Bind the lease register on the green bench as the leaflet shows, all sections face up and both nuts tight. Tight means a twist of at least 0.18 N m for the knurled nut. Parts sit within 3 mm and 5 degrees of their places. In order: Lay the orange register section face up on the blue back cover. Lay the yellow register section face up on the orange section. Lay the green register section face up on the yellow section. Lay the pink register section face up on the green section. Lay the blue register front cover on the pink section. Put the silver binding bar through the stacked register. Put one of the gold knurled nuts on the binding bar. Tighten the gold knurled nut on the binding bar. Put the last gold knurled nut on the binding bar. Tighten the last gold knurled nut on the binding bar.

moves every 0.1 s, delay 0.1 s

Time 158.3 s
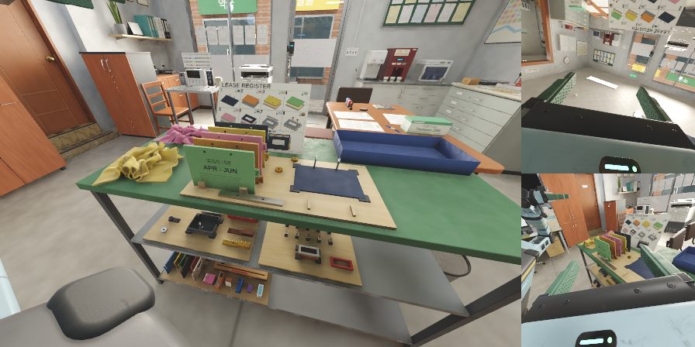C535 R566517278433506574573488567110e615583205 L449486328563507577423494563110e373546296 E532535

hold
B503503500
B511509500
B522517500
B531524500
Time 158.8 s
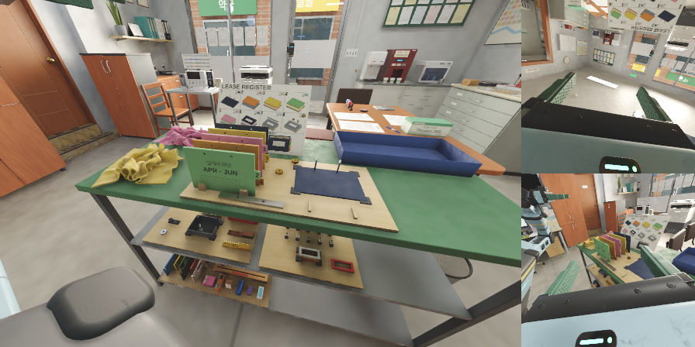C535 R566516278433506574573488567110e615583205 L449485328563506578423494563110e373546296 E532535

B536529499
B537529499
B534526500
B526520500
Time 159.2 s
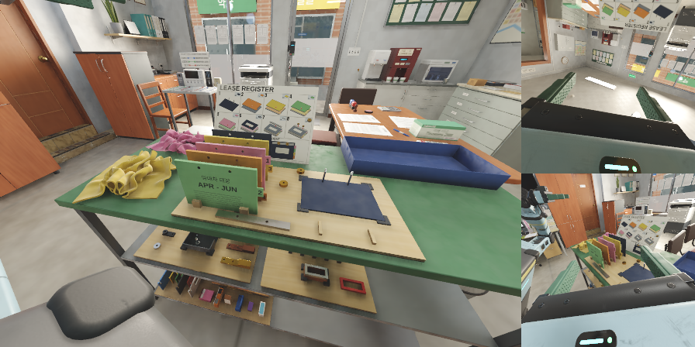C535 R566517277433507574573488567110e615583203 L449486328563507577423494563110e373546293 E532535

B516513500
hold
hold
hold
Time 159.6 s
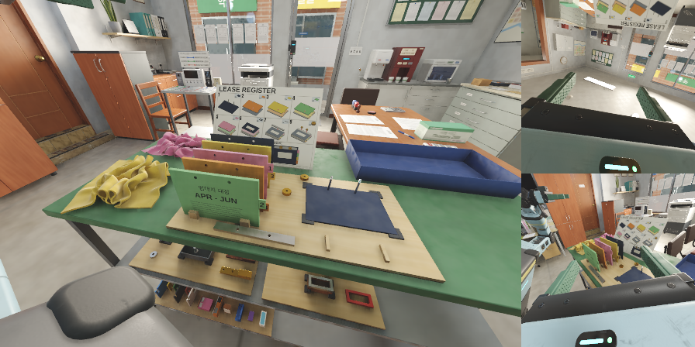C535 R566517278433507574573488568110e615583205 L449486328563507577423494563110e373546296 E532535

hold
hold
hold
hold
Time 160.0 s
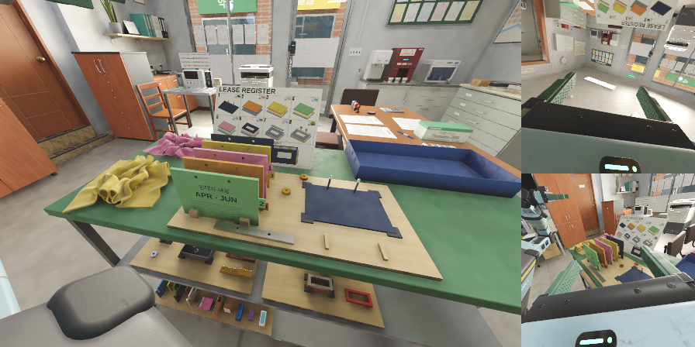C535 R566517277433507574573488567110e615583205 L449486328563507577423494563110e373546296 E532535

R498501503501502501500 L503500498498503499500
R496502507503504503494 L505501496496508497493
R492503512506506506500 L509502492493514495500
R490504516508508508491 L513503489489518493485
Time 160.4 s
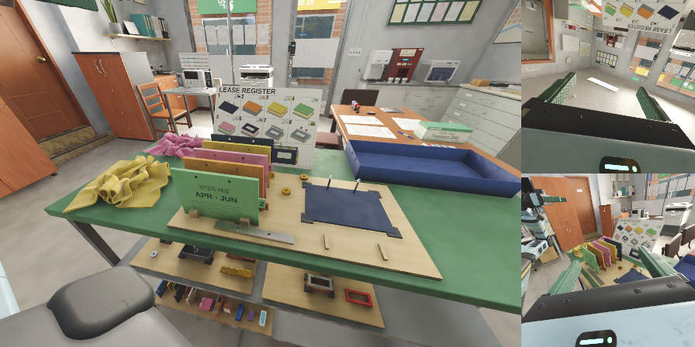C535 R565517280436502577576488564104e614584206 L450486327569508572428499570103e374547297 E532535

R489504518509509509500 L515503487486521494500
R489504519511509510491 L516503486485522495491
R488505519511509510500 L517503486484521497500
R488505518511508511492 L517503486482520499491e500492501
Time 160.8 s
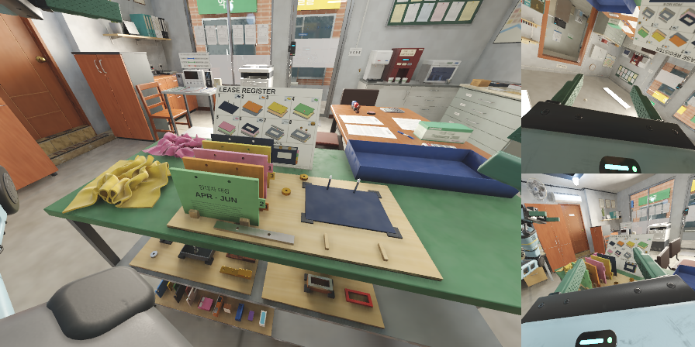C535 R561519287446485583584491553086e606595208 L456487322587512548450518585085e377550301 E532535

R489505516511506511500 L516503488481517500500e500488501
R491506516511505511491 L515503490481514502491e509490510
R491507515511504511500 L516504492479511504500e519492520
R491509515510501512492 L518505494477507506491
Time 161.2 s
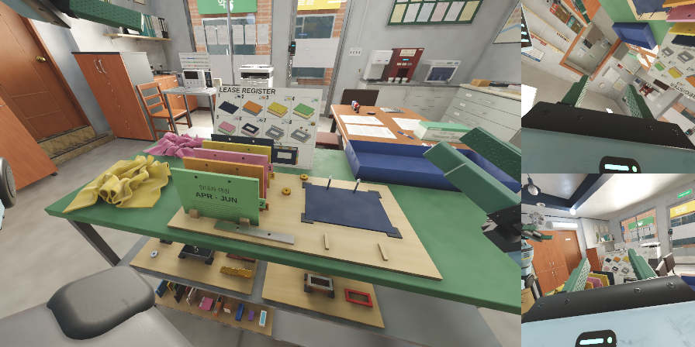C535 R556522295460461583590498543069e589609212 L465489316596524516474545585067e378546302 E532535

R491511513509498513500 L519506497475502508500
R492511510507495514491 L518506499475498510491
R493513508504492514500e498505489 L516508502475494510500
R494513506502490514491e511500488 L514509505476491510491
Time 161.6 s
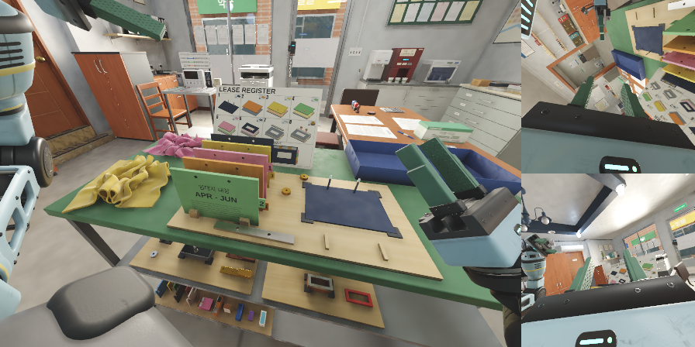C535 R552526300466444575587510548052e576617210 L473491315592540503468570564049e390541312 E532535

R494513504500489513500e515497489 L511511506477489510500
R494512503497489513500e511498492 L510512507478488509500
R496508501497492509500e511497495 L506508505484490506500
R498503500e514494497 L502504502
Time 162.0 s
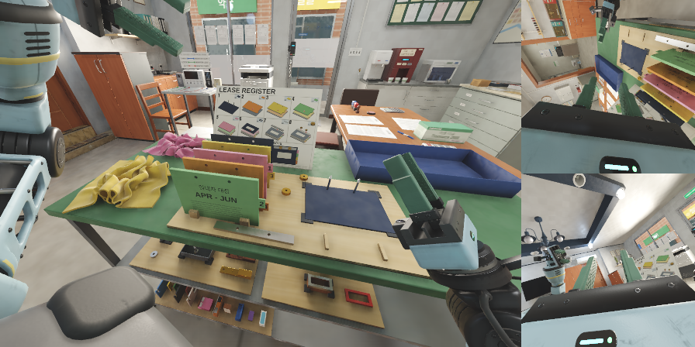C535 R549532302466438571575527560043e581616206 L478496317585553501449580531040e396536315 E532535

Re515492498
R497502500499497503497 L501503502495497502496
R494507501496493508507e503499498 L504509506486491506500
R492510502495490511500e499502498 L506515509480486508500
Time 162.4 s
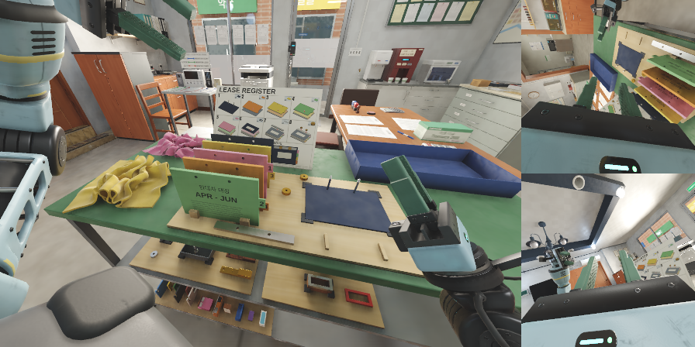C535 R548533302465438570571531563040e587613205 L478497318583556501445581521036e397535316 E532535

R490511502494490512500e500501498 L504518511479485508500
R488512503492490514500 L502520511479484508500
R487511504492490514500 L501522511479484508500
R487510504493491513500 L500523512479483508500
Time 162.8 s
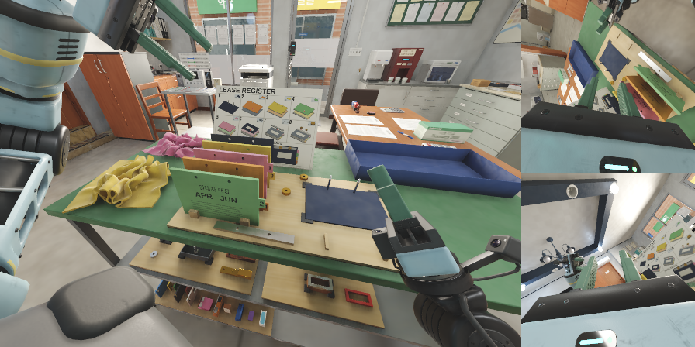C535 R544537303467438571556548568040e588613204 L480504322576565500435575487036e398535316 E532535

R485510504493492513500 L499525513479483508500
R484510504492493514500 L498527513479483507500
R483511505492494514500 L497530514479482506500
R482511506492495514500e496502504 L495532514480482506500e488507494
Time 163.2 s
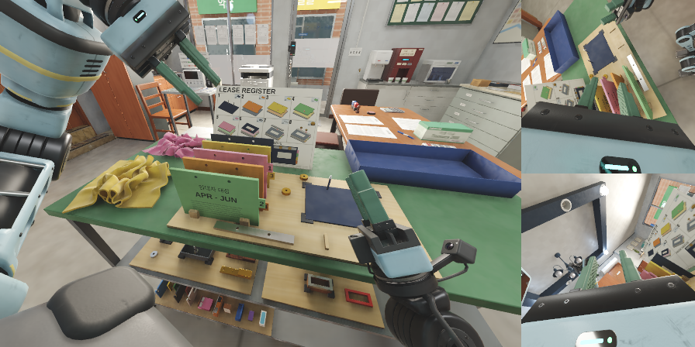C535 R538541305470440574536565567040e587613205 L480515327568573496436557449036e397537316 E532535

R481511506492495514500e490502509 L493533515480482506500
R480510506492495514500e486505509 L492534515480481506500
R480511507491495515500e481507509 L493536516481481506500
R480510507491496515500 L492536516482481505500
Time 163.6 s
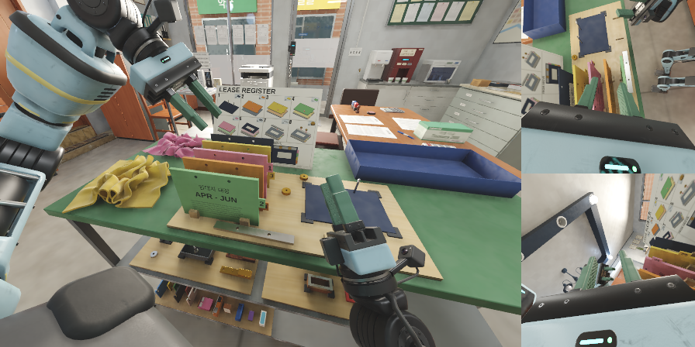C535 R530546307477443579515578561040e583614209 L477530334563577491451531418036e392541313 E532535

R481509507492497513500 L492535516483482504500
R484508505494497511500 L493530513486484503500
R489506504495498508500 L495521509490489502500
R493503502497499505500 L497512505494494502500
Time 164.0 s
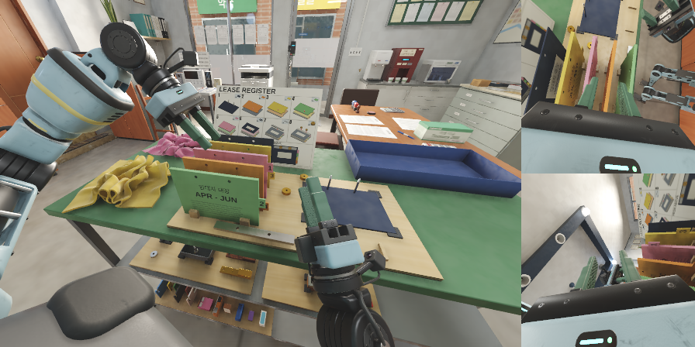C535 R521550310484449584494586551040e573617212 L474546341560579488476504403036e387545310 E532535

L499504503498497501500
L500501501
hold
hold
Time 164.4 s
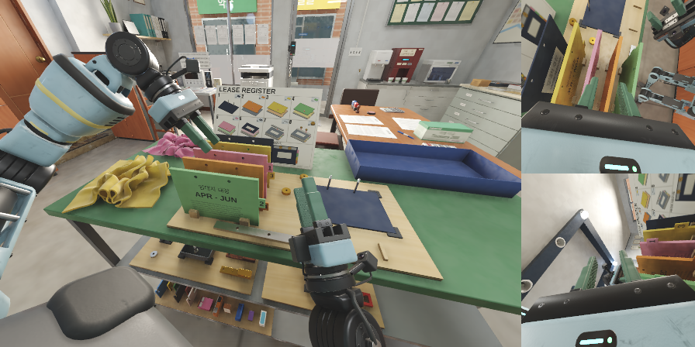C535 R520550311485450585491587549040e571618212 L473548342560579488480500402036e387545310 E532535

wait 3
L504503497
L507508495
L509515494
L509520494
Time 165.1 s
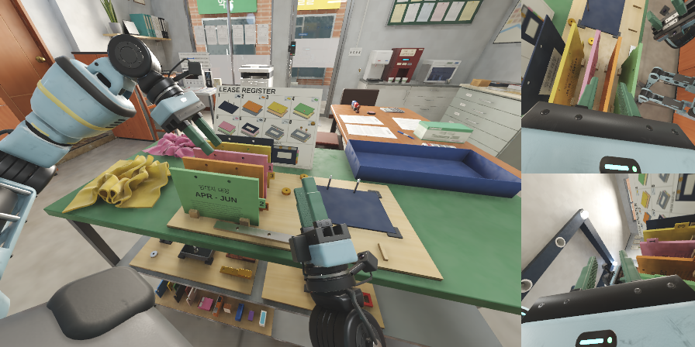C535 R520550311485450585491587549040e571618212 L475549341560579488480500402036e387546310 E532535

L506523495
L503523497
L501519498
L501513500500500500464
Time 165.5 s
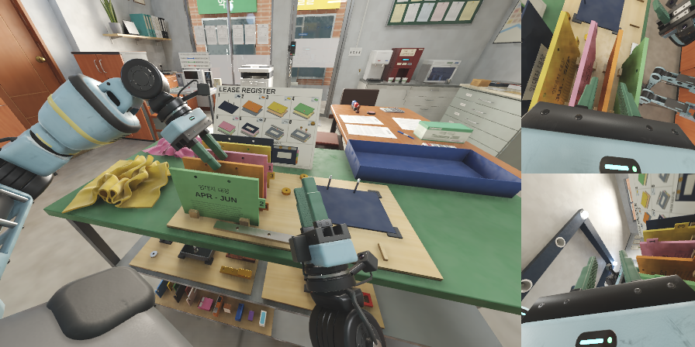C535 R520550311485450585491587549040e571618212 L477557339560579488480500402036e384548308 E532535

L500506500
hold
hold
hold
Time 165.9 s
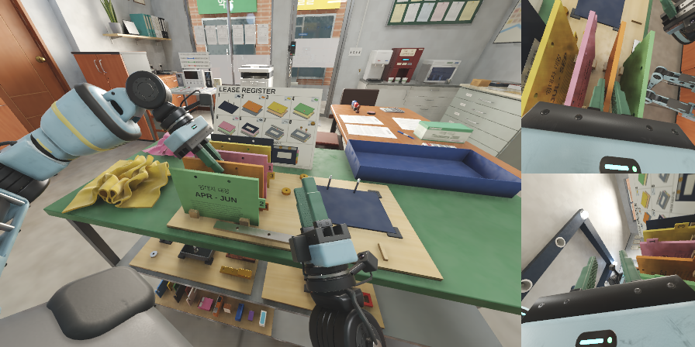C535 R520550311485450585491587549040e571618212 L478562339560579488480500402008e383548307 E532535

hold
R501501500 L500498501
R504501497 L502492501
R507501494 L503482500e506494505
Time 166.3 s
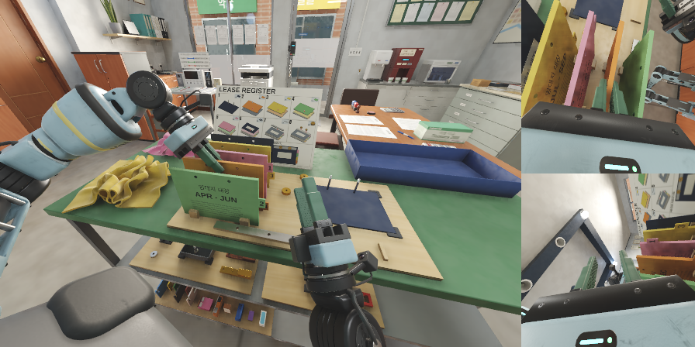C535 R520551311485450585491587549040e571618212 L478562339560579487479500402008e384549307 E532535

R509501493 L506468499e511491509
R509501493 L508458499e517490513
L508450499e521488515
L509448498e526484517
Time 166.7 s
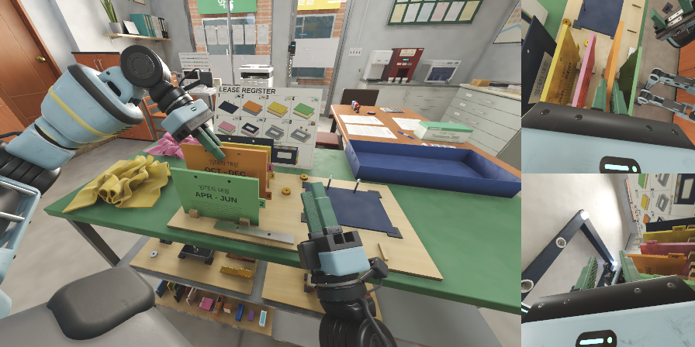C535 R524551308485450585491587549040e574618209 L480550338560579488480500402008e389546311 E532535

L510450498499500499500e528482516
L512454499497499499500e530481515
Re501499500 L516463501492498500500e529482512
L520474502487496500500
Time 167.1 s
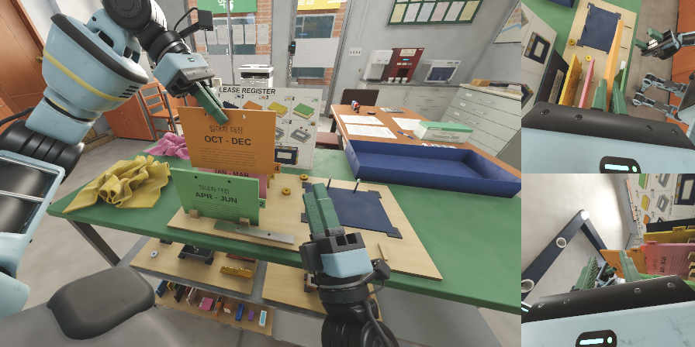C535 R524552308485450585491587549040e574618208 L484529338560579486480498402008e401539318 E532535

L524486504482494500500
L527495504479493499500
L528501504477492500500
L527504504477492500500
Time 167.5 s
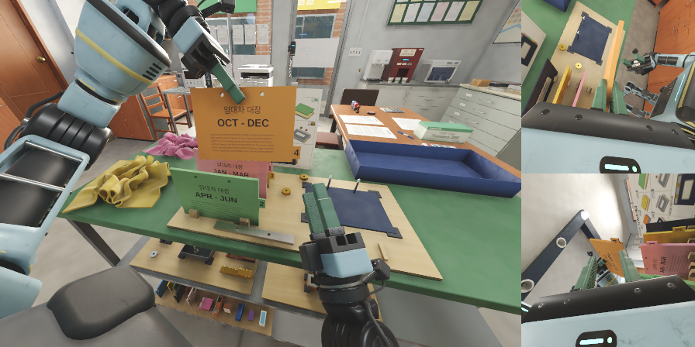C535 R524551308485450585491587549040e574618209 L494521339562574472488473404008e413534323 E532535

L526506502477492500500
L525509501477492500500
L524512500477492500500
L524515499477492500500
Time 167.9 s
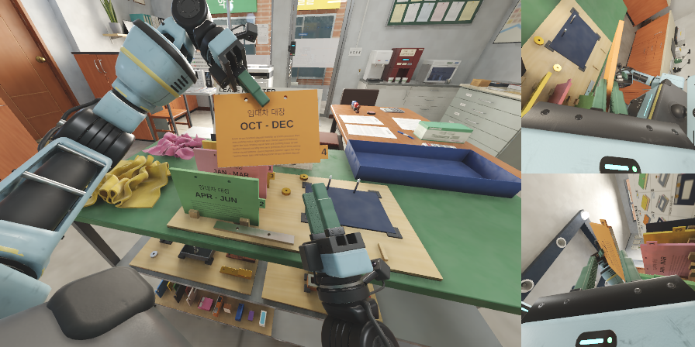C535 R524551308485450585491587549040e574618209 L506524340565561455499442419008e421537325 E532535

L523516497478493500500e505516502
L520515496480494500500e502515501
L514512497485495500500
L509508498490496500500
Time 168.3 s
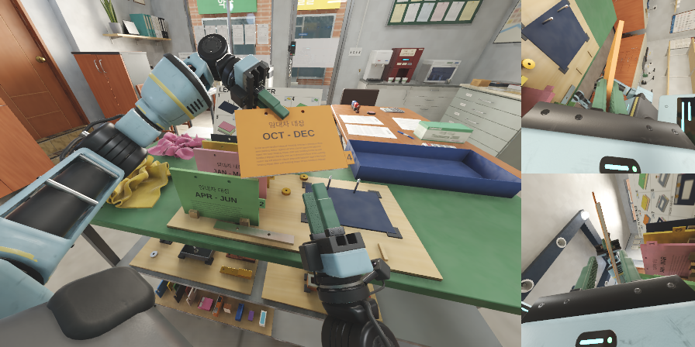C535 R524551308485450585491587549040e574618209 L516531339571545445507419442008e424544326 E532535

L504503499495498500500
hold
hold
R500498503 L500500500499500499500
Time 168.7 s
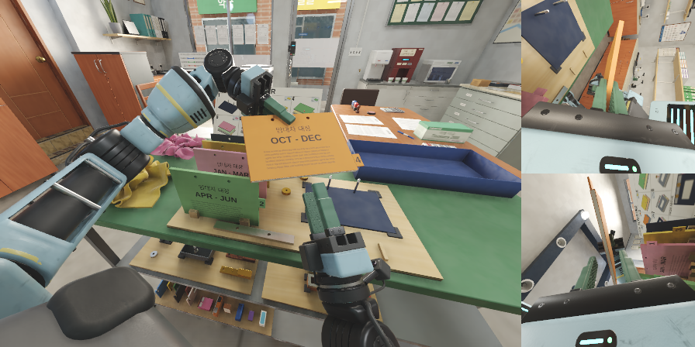C535 R524551308485450585491587549040e574618209 L518533338572540444509414450008e424547326 E532535

R500496507
R498493512
R497490517500499501500
R497488519500498501500
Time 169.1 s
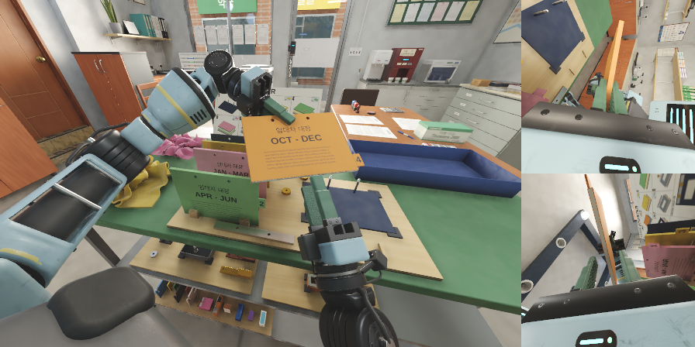C535 R523549312485450585491586549040e574617212 L518533338573539444509413451008e424547326 E532535

R498490518
R498492514
R498494509500499500460
R499497504
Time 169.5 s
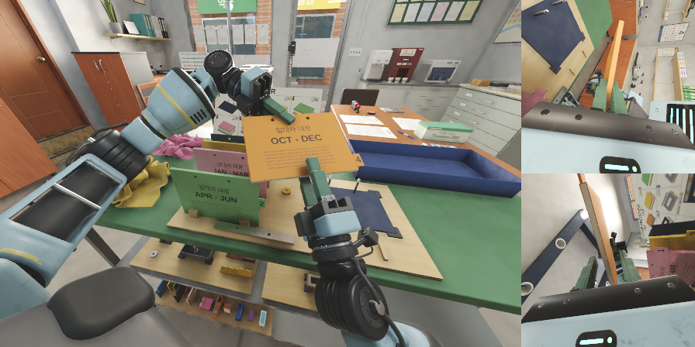C535 R523545319484450585490586549040e573613220 L518533338573539444509413451008e424547326 E532535

hold
hold
hold
hold
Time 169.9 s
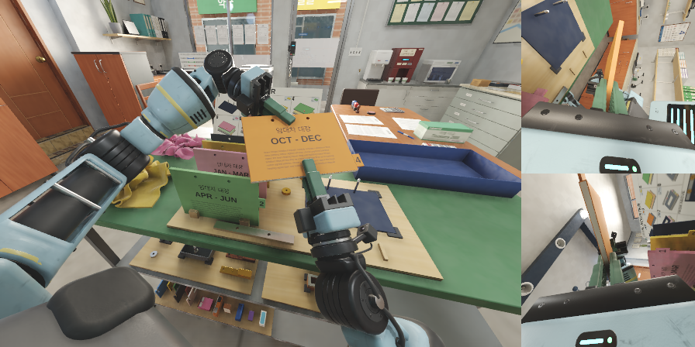C535 R522544319483450585489586549008e573612221 L518533338573540444509414451008e424547326 E532535

L500499499500500500522
hold
hold
hold
L499500501499500500506
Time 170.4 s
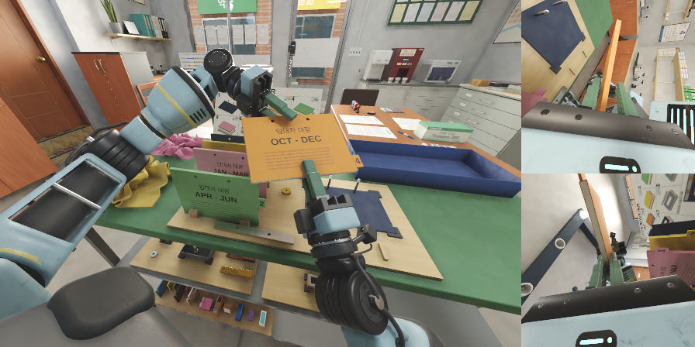C535 R522544319483450585489587549008e573612221 L518533338573540444509414450030e424547326 E532535

L494497505
R500499500500501500500 L487494510
R503501501498501500500 L478489517501501500500
R507504502496502500500 L471487521503501500500
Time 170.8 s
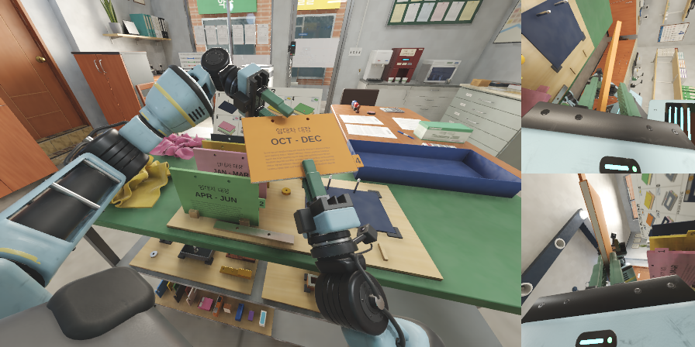C535 R523544319483450585490587549008e573612221 L516532340573539444509413451036e423546326 E532535

R517508504492505500500 L471492522507502500500
R526513506488508500500 L473500519512504500500e497488499
R533517508484510500500 L478508515518506500500e496490499
R537519509482511500500 L481515513522507500500e493495498
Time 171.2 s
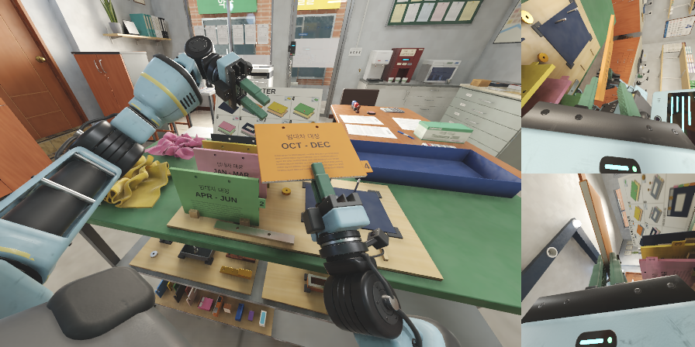C535 R529548321490461592493592538008e581608221 L504529349571545446507419442036e423542326 E532535

R538520509482511500500 L482518512523508500500e492498498
R538521508482511500500 L482518512523508500500e489500497
R537520507482511499500 L483517511524508500500e487500497
R535520507482511499500 L483518512524508500500
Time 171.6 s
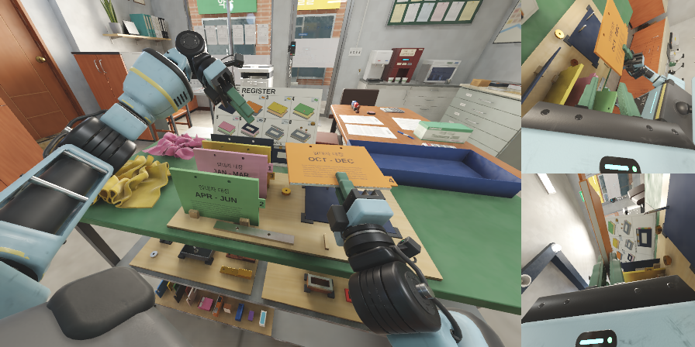C535 R546557325506488599497599512008e590601222 L495536355566561456498443418036e419541325 E532535

R529520505486509500500 L483517512524507500500
R521520504490507500500 L483517512523507500500
R512516502495504500500 L484516512522507500500
R504511501 L486515511521507500500
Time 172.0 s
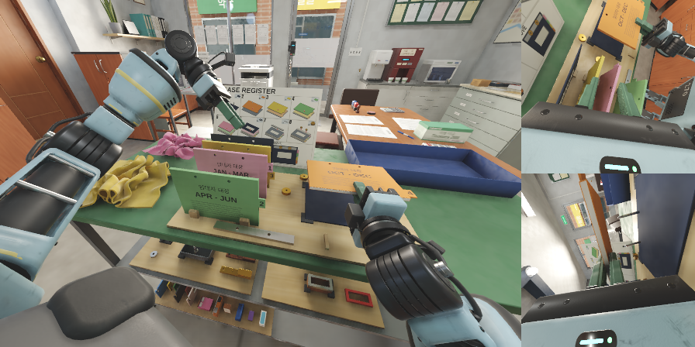C535 R557565327518509598497600491008e593597223 L489542359562573471489471405036e412542323 E532535

R501507500500500500500 L489510508516505500500
L492506505510503500500
L497503503505502500500
L499501501
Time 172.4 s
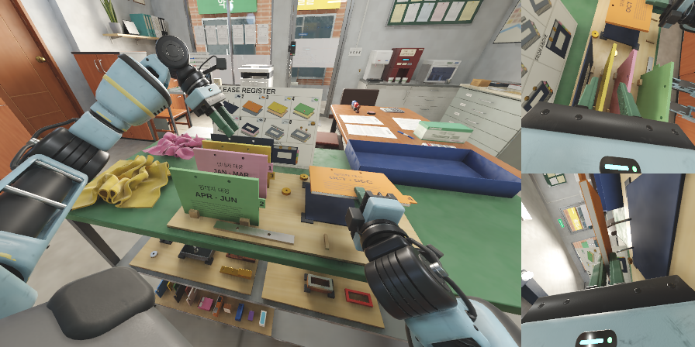C535 R560570327520513597497599488008e593598222 L483548364560579487480499402036e406544321 E532535

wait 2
L500500500
hold
R500500500
R500502499
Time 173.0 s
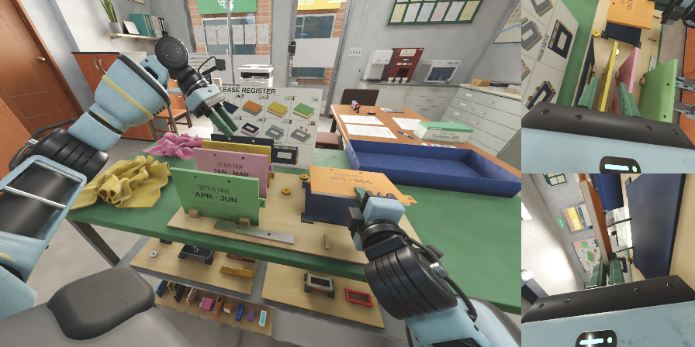C535 R560570327520513597497599488008e593598222 L483548364560579487479500402036e405545321 E532535

R501504499
R501504499
R501505499
R501505499501501500500
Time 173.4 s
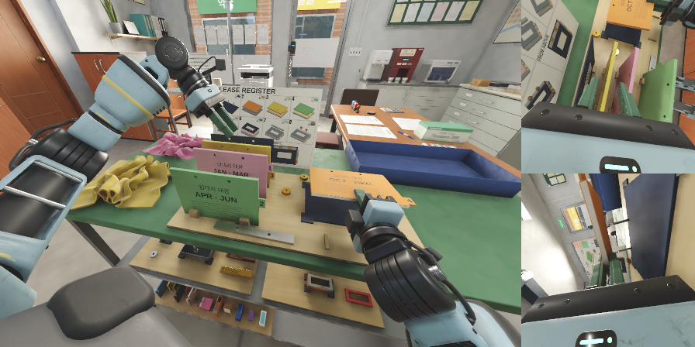C535 R560571327520513597497599488008e593599221 L483548364560579487479500402036e405545321 E532535

R501505499
R500505500
R500505500
R500505500
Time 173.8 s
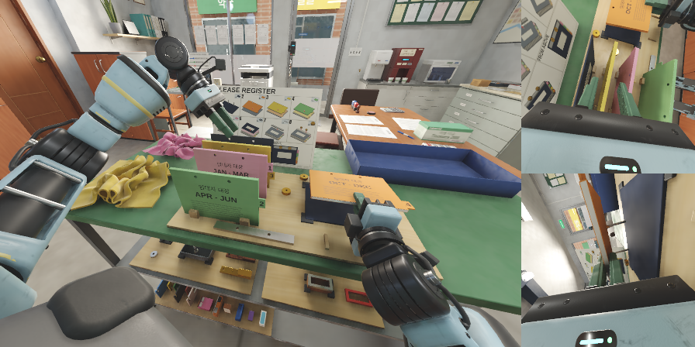C535 R560574327521512597497599488008e593601219 L483548364560579487479500402036e405545321 E532535

R500505500
R500505500
R500504500
hold
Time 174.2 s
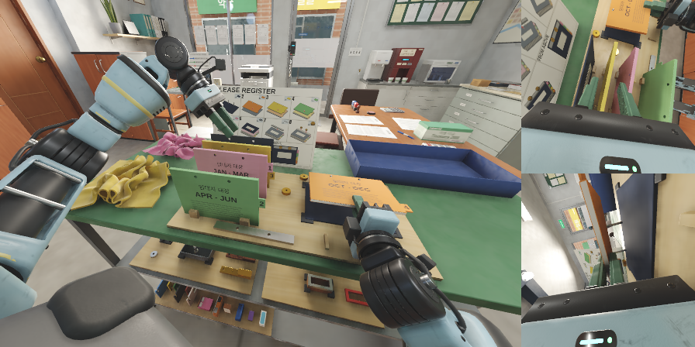C535 R560576327521512597497599488008e592602218 L483548364560579487479500402036e405545321 E532535

hold
hold
L500504500
L500509500
L500515500
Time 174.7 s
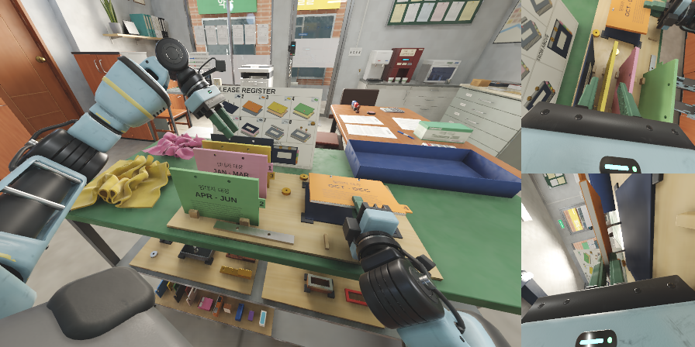C535 R560576327521512597497599488008e592602218 L483549364560579487479500402036e405545321 E532535

L501520500
L501522500e492507496
L500522500e492506496
L500517500e494503497
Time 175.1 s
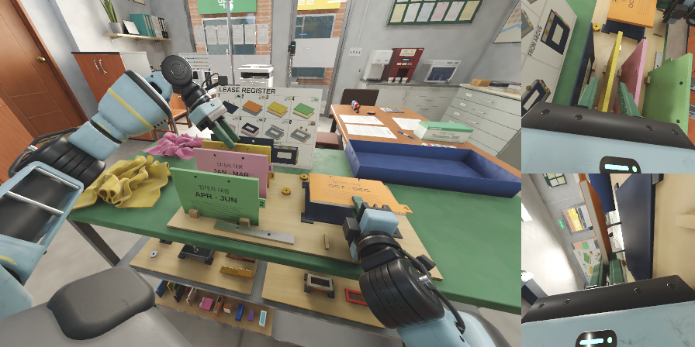C535 R560576327521512597497599488008e592602218 L483558364560579487479500402036e403548320 E532535

R500500500500500500540 L501511500500500500464e498503499
R500500500500500500540 L500505500
R500500500501500500540
R500499500501500500540
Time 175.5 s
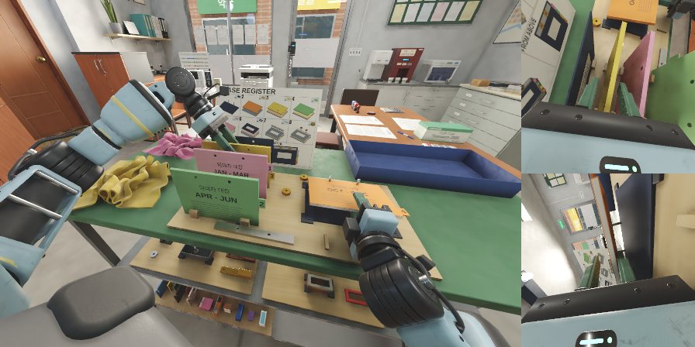C535 R560577327521512597497599488038e592602218 L483563364560579487479500402036e401550319 E532535

R500499500500500500539
hold
hold
hold
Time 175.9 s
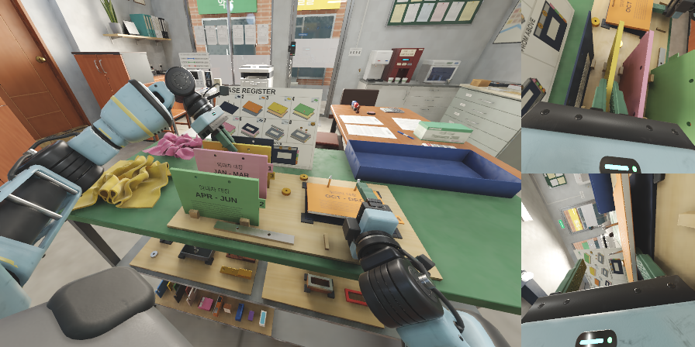C535 R560576327521512597497599488084e592602218 L483563364560579487479500402008e401550319 E532535

R500500499 L500498501
R499500496 L502492501
R498500491 L503482500
R496499485e505501494 L506468500
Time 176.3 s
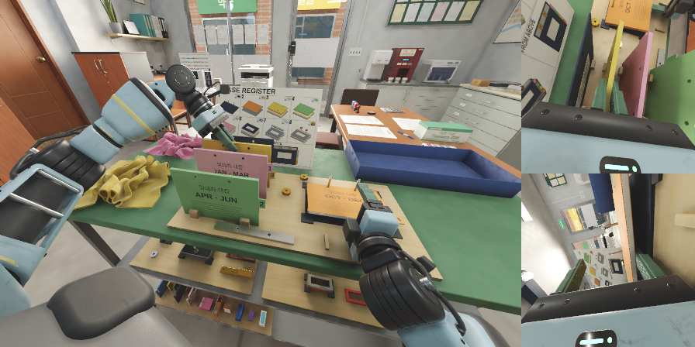C535 R560577326521512597497599488084e592602218 L484561364560579486478499402008e402549319 E532535

R495497482 L508457499
R493492483501499500500 L509449499
R490487486503498500493 L509448498
R483482490506496500500e499501500 L511450497499500500500e524471505
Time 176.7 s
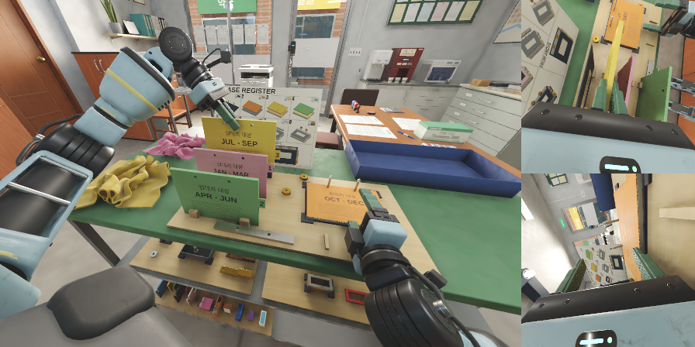C535 R557574319520511597497599490083e594603215 L487541364560579487479500402008e409543322 E532535

R477479493510494500492e494504501 L512454496497499500500
R472477493515492500500e492508497 L514463494492497500500
R468478492518490499491 L518474491487496500500
R466478491520489499500 L521486488483494500500
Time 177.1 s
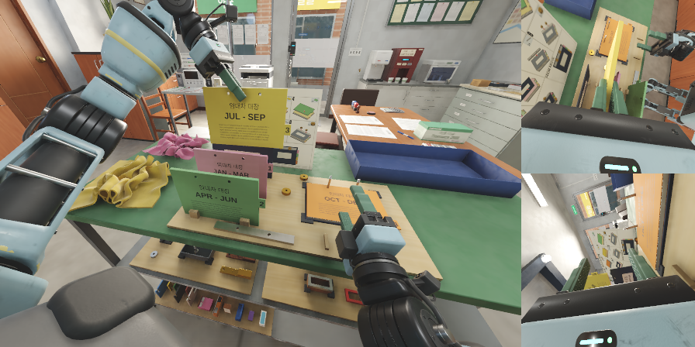C535 R547565315510493599498600507063e592605215 L493524361560578482482491402008e420531324 E532535

R466478490520488500492 L523495486479493500500
R467478489519488500500 L523501485477492500500
R468478490519489500491 L523503484477492500500
R473482491516491500500 L522506483477492500500
